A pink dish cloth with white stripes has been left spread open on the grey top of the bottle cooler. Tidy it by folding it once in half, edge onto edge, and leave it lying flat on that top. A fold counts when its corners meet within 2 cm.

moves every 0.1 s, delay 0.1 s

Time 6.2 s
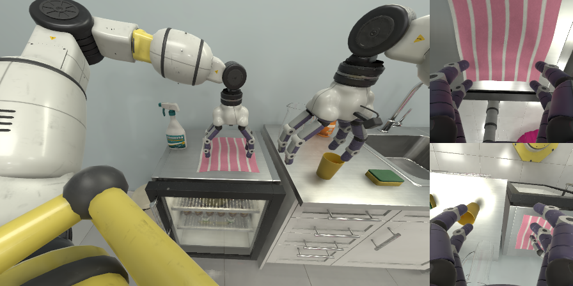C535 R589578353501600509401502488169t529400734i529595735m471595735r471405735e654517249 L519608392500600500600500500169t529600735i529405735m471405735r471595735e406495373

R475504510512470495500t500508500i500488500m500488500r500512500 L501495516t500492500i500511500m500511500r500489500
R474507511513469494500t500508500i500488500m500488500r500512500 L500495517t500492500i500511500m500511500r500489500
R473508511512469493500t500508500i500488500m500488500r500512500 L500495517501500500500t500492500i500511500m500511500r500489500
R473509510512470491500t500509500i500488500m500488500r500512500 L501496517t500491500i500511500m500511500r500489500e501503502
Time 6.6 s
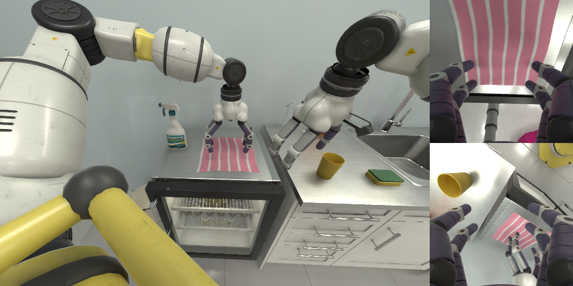C535 R578580358501597526417515446144t529411734i529580734m471580734r471420734e655519249 L519605399500600501600500500145t529590735i529419735m471418735r471582735e407495373

R474509509512471490500t500510500i500488500m500488500r500512500 L501496517502500500500t500491500i500511500m500511500r500488500e502503503
R474510509512471489500t500510500i500488500m500488500r500512500 L500497517t500491500i500512500m500512500r500488500
R475511509512471488500t500510500i500488500m500488500r500512500 L500497517t500491500i500512500m500512500r500488500
R474512509512472486500t500510500i500488500m500488500r500512500 L500499518t500490500i500512500m500512500r500488500
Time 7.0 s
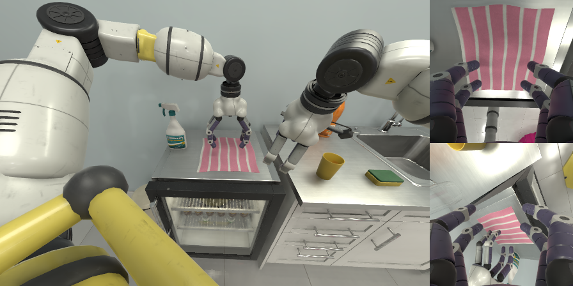C535 R566584363501590543454539420116t529423734i529565734m471565734r471435734e654521251 L519604407500600502600500500120t529578735i529433735m471432735r471567735e407497375

R474512509512473485500t500510500i500488500m500488500r500512500 L501499518502500500500t500490500i500512500m500512500r500488500
R473512509512473483500t500512500i500488500m500488500r500512500e496500504 L501500518t500490500i500512500m500512500r500488500
R475512509512474483500t500512500i500488500m500488500r500512500e495498504 L500500517t500489500i500512500m500512500r500488500
R474512510512474481500t500512500i500488500m500488500r500512500e493497505 L500501518t500488500i500512500m500512500r500488500
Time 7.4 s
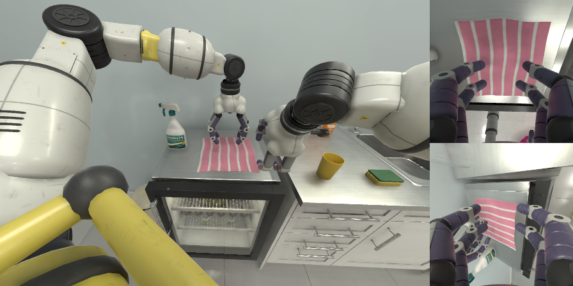C535 R554589368502581559501559419088t529437734i529551734m471551735r471449734e652522253 L519604415500600503600500500092t529565735i529447735m471447735r471553735e409498376

R474513509512475480500t500512500i500488500m500488500r500512500e490496507 L500501518502500500500t500488500i500513500m500513500r500488500
R475513509512477479500t500512500i500488500m500488500r500512500 L500503517t500487500i500513500m500513500r500487500
R475513509512477477500t500512500i500495500m500495500r500505500 L500503517t500487500i500511500m500512500r500488500
R474514509512479476500t500512500i500495500m500495500r500505500 L500505518t500487500i500506500m500506500r500494500
